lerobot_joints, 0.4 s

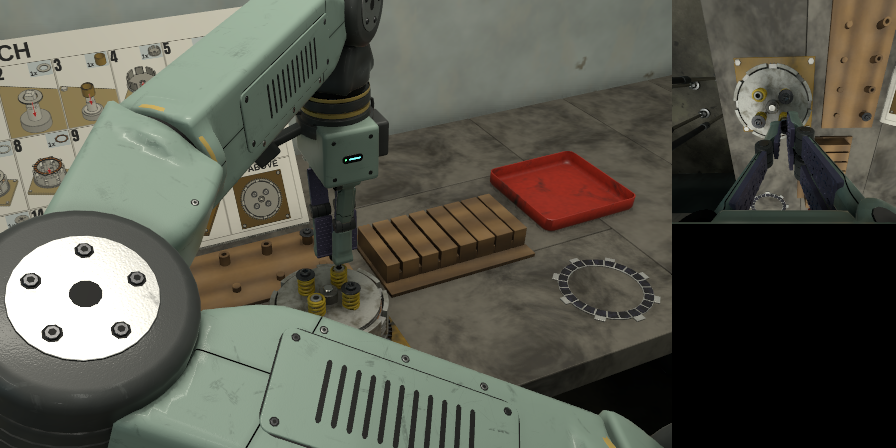R joints -62 111 75 112 65 95 -134, 649 7 128, 0 0 -100, 98 -18 0, 7. Torso joints 570. Base. Camera 167 286 538, 71 -41 -57, -51 -86 -3
{"j1.pos": -61.8, "j2.pos": 110.8, "j3.pos": 74.8, "j4.pos": 111.9, "j5.pos": 65.1, "j6.pos": 95.3, "j7.pos": -133.8, "grip.pos": 6, "t1.pos": 570.1, "forward.pos": 0.0, "left.pos": 0.0, "turn_left.pos": 0.0}

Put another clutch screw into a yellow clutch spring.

{"j1.pos": -62.0, "j2.pos": 110.6, "j3.pos": 75.0, "j4.pos": 112.1, "j5.pos": 65.3, "j6.pos": 95.2, "j7.pos": -133.7, "grip.pos": 3, "t1.pos": 570.1, "forward.pos": -0.1, "left.pos": 0.0, "turn_left.pos": 0.0}
